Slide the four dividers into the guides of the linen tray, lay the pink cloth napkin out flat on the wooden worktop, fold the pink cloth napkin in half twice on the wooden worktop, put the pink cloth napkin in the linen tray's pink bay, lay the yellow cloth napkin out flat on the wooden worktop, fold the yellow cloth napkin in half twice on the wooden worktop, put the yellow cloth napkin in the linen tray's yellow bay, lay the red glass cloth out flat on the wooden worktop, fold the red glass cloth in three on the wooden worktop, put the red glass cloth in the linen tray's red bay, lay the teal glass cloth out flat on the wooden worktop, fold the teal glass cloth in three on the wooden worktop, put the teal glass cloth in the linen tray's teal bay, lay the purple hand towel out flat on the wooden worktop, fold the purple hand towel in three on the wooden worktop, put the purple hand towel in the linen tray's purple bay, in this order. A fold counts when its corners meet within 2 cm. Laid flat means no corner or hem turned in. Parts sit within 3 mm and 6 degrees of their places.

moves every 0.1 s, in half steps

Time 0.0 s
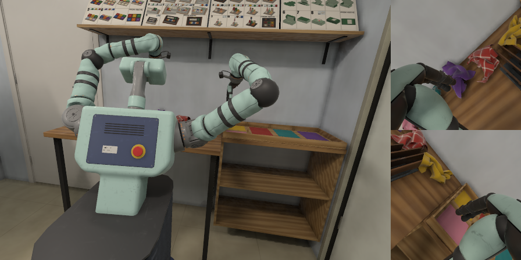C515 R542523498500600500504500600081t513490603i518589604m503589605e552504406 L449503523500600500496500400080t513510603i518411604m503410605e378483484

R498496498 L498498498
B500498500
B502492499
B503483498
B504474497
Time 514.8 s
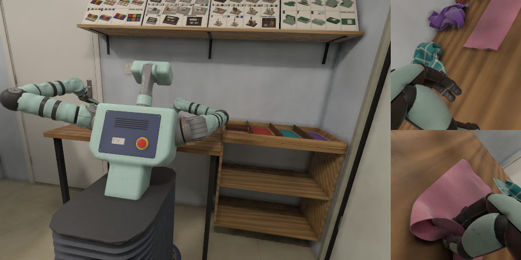C515 R448582556497600501401497514000t514536603i518547604m503547604e536549520 L352559533500600501453500412044t513489604i518433605m504433605e317527445

R500492498500500498500
R498486498499500494500
R494478497499500492500
R492470497499500490500
R492472499499500492500
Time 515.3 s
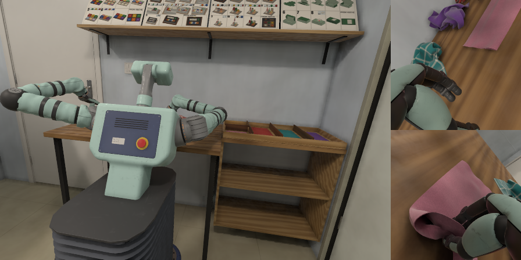C515 R447578556503600500401503514000t514536603i518547604m503546604e533545521 L352559533500600501453500412044t513489604i518433605m504433605e317527445

R496480498499500494500
hold
R500494500
hold
hold
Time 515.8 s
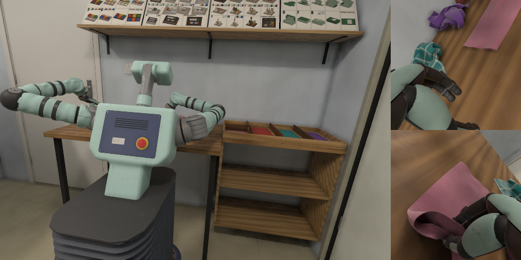C515 R446575556506600500401506514000t514536603i518547604m503546603e531542522 L352559533500600501453500412044t513489604i518433605m504433605e317527445

hold
R504498498
R508498497 B500502500
R509498495 B500504500
R509498495 B500505500
R514496496 B500506500
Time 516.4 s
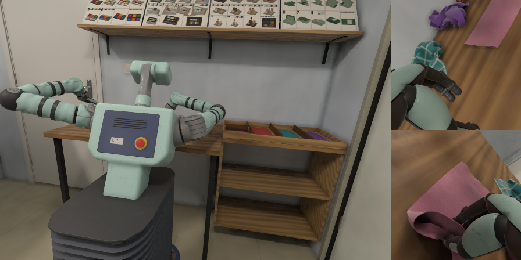C515 R446576556505600500401505514000t514536603i518547604m503546603e531542521 L350559534500600501453500412044t513489604i518433605m504433605e316527445

R518496496 B500508500
R522498495 B500509500
R521498493 B501511500
R525496493 B501512500
R528498495 B500513500
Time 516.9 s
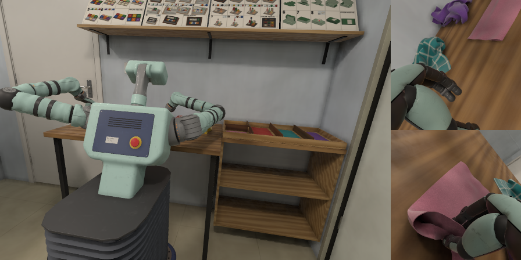C515 R446575556505600500401505514000t514536603i518547604m503546603e531543520 L345559535500600501453500412044t513489604i518433605m504433605e311527446

R529498492 B500514500
R531496492 B501515500
R531496492 B501515501
R531498492 B500516501
R534498494 B500516500
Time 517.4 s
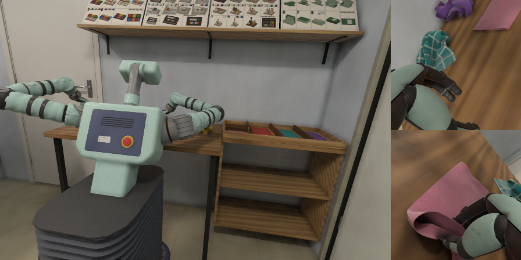C515 R446576556505600500401505514000t514536603i518547604m503546603e529543517 L336559536500600500453500412044t513489604i518433605m504433605e302527447

R533496492 L500496496 B500516500
R535496492 B500516500
R536498494 B501516500
R531498492 B501516500
R529498492498502500500 B500515500
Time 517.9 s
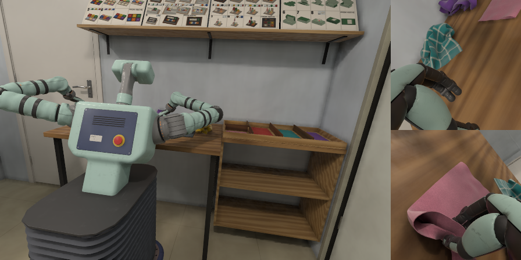C515 R447576556505600499401505514000t514536603i518547604m503546603e527543514 L328559538500600500453500412044t513489604i518433605m504433605e294527449

R529496492 B500514500
R529496492 L502494496500500500500 B501513500
R528498495 L502496498 B501513500
R526498495 B500512500
R519498494 B500510500
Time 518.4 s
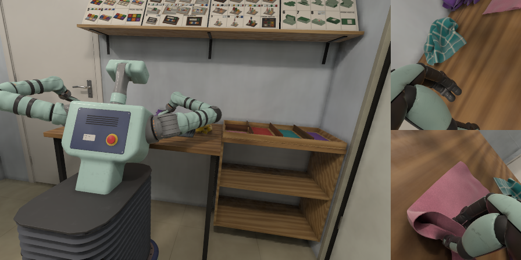C515 R447576556505600499401505515000t514536603i518547604m503546603e524543510 L321559539500600500453500412044t513489604i518433605m504433605e286527450

R517496494 B500508500
R518496496 B500507500
R514498496 B500506500
R510498497 B500504500
B500502500
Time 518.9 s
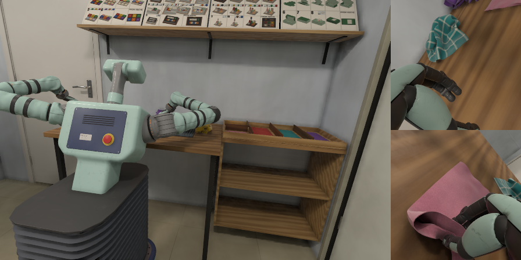C515 R447575556505600499401505515000t514536603i518547604m503546603e523543508 L317559539500600500453500412044t513489604i518433605m504433605e283527450

hold
hold
hold
hold
hold
R492488499500500496500
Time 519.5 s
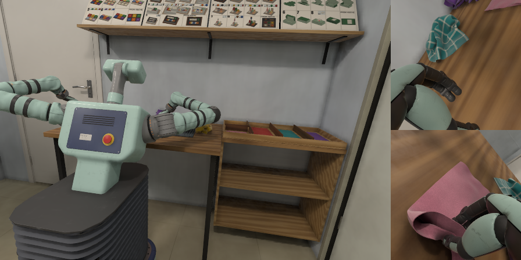C515 R447575556505600499401505515000t514536603i518547604m503546603e523543508 L317559539500600500453500412044t513489604i518433605m504433605e283527450

R484480502499500492500
R474474503498500486500
R468472502498500482500
R466468502498500482500
R466468504500500482500
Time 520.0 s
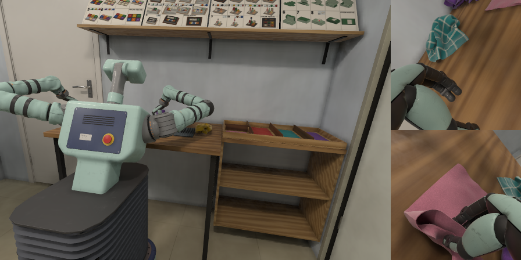C515 R440569557518598497403519514000t514536603i518547604m503546603e514536516 L317559539500600500453500412044t513489604i518433605m504433605e283527450

R464472504500498480500
R460474505498498480500
R456478505498500480500
R454482504497500478500
R456486503497500478500
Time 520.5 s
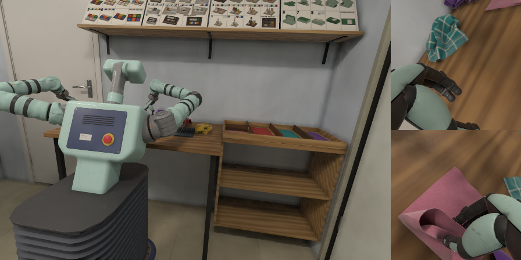C515 R429563559538592494408538513000t514536603i518547604m503546603e497526525 L317559539500600500453500412044t513489604i518433605m504433605e283527450

R458490505499500478500
R456498505499500478500
R456506503498500480500
R456512503498500480500
R458514505500500480500
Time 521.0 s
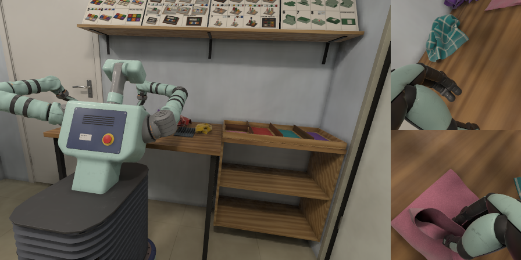C515 R416565561558581491420559511000t514536602i518547604m503546603e476521529 L317559539500600500453500412044t513489604i518433605m504433605e283527450

R460516503500500482500
R462520501498500484500
R466522500498500486500
R470524502501500490500
R476522501501500492500
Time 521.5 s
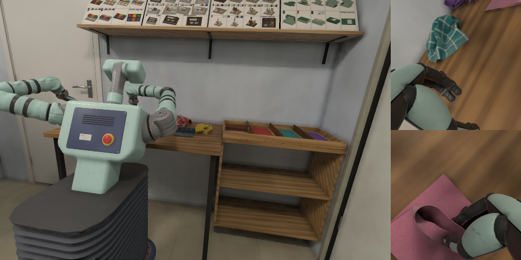C515 R406571562569572490429569510000t514536602i518547604m503545603e458522530 L317559539500600500453500412044t513489604i518433605m504433605e283527450

R482518500499500494500
R492508499
R500500498
hold
hold
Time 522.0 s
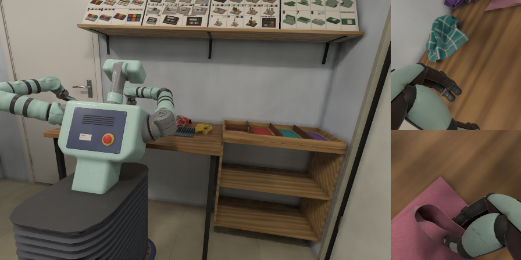C515 R405573562570571489430571510000t514536602i518547604m503545603e454524530 L317559539500600500453500412044t513489604i518433605m504433605e283527450

hold
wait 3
R500500498
R498504498
R494508499
R492510499
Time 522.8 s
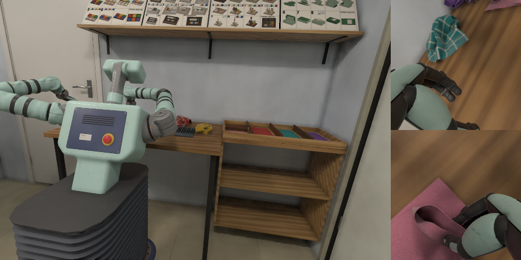C515 R403575562570571489430571510000t514536602i518547604m503545603e453525531 L317559539500600500453500412044t513489604i518433605m504433605e283527450

R492510497502498500500
R494510497
R494508499
R496506498
hold
